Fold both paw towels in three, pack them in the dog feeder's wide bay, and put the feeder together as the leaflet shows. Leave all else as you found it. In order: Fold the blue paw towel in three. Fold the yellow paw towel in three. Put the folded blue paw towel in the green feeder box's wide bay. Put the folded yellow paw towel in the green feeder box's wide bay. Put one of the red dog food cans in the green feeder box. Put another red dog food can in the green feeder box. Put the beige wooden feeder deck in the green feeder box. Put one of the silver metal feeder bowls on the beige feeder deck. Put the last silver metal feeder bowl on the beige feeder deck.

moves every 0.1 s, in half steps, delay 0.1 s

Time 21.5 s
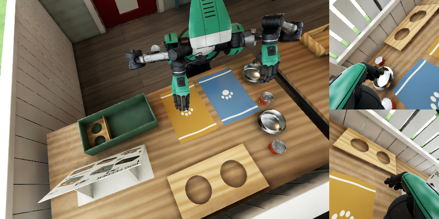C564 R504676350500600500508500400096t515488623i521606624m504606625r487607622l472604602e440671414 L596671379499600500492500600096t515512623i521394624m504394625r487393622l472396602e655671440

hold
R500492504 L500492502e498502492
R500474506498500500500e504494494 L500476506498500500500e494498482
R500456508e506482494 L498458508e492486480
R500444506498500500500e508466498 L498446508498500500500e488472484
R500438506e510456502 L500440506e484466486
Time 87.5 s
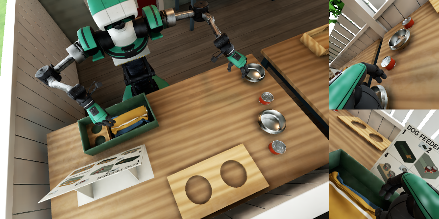C564 R404697335516599504555495416025t515527624i524568625m506568625r490540566l479539559e314672397 L582702401522598497427519566070t515497625i524411625m506413625r490460566l479460560e540670503

R498500504498500498500t500502500i500499500m500499500r500500499l500499500 L395498468498514506500t500497500i500505500m500503500
R498502504496500498500t500499500i500499500m500499500r500500501l500500501 L395498468498514506500t500494500i500505500m500505500
R498502506l500500501 L395496468496514504500t500497500i500505500m500503500e506496480
R498502506498500500500i500499500m500499500r500500501 L395496468496514504500t500495500i500505500m500505500
R498502504498500500500t500504500r500500499 L397496468496514504500m500503500
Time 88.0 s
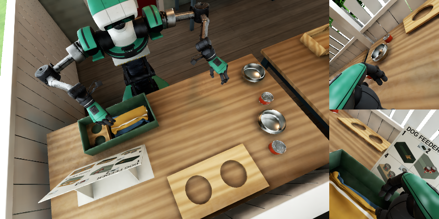C564 R404697336517599502554492416022t515529624i524566625m506566625r490540566l478539560e312673399 L551701391518598490437519575058t515492625i524419625m506419625r490460566l479460560e541670498

R498502504496500498500t500501500i500499500m500498500r500500499 L397500468498512506500t500495500i500505500m500505500
R500502504t500503500i500499500 L397498468498512506500i500503500m500503500
R500502504t500508498i500495499m500496499r500500498l501500498 L397496468498514504500t500496500i500505500m500504500
R500502506498500500500t500501500i501500500m501500500r500500501l501500500 L397496468498514504500t500496500i500503500m500503500
R498500506496500500500t500504499i500498500m500498500r500500499l500500499 L397498468496514506500t500496500i500505500m500505500e497498442
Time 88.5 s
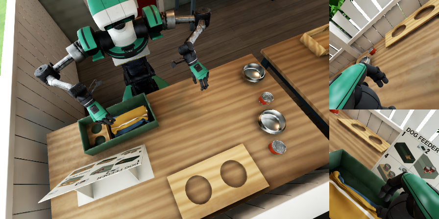C564 R404698337518598500554490417013t515535623i524562625m506563625r490540565l479539559e311673400 L525700383513598487444518581047t515486625i524424625m506424625r490460566l479460560e541671489

R498500504496500498500t500496501m500500501r500500501l500500501 L397498468496514506500t500495500i500503500
R498500504t500501500i499499500m500499500 L397496470498514504500t500495500i500504500m500505500
R498502504498500498500t500497501i500499500m500499500r500500501 L397498468498514504500t500495500i500503500m500503500
R500502506t500502500i500499500m500498500 L397498468498514504500t500495500i500505500m500504500
R500502506496500500500t500499500 L397498468498514506500t500494500e474498423
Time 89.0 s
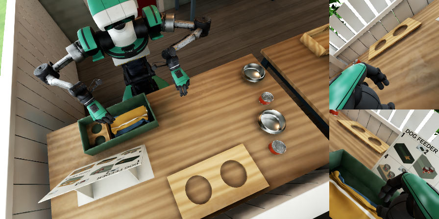C564 R403699338519598497554487417013t515534624i523562625m506562625r490540566l479539559e309673402 L497700374507598483454518587034t515479625i524430625m506430625r490460566l479460560e539672470

R498500504t500503500m500499500 L397496468496514506500t500496499i500502499m500502499e470494427
R498502504498500498500t501508498i499496499m500496498r500500498l500500498 L397496468496514504500t501488497i500506499m500506498r500500498l500500498e464498425
R498502506498500498500t500499500i500501500m500499500r500500501l500500501 L397496468498514504500t500495500i500505500m500505500r499500500l500501500e458500425
R498504506498500498500t500503499i500498500m500497500r500500499l500500499 L397498468498514506500i500503501e454502427
R500500504496500498500t499497501i501500501m500500501r500500501l500500501 L399496468496512506500t499500501i500503500m500503501r500500501l500500501e450500433
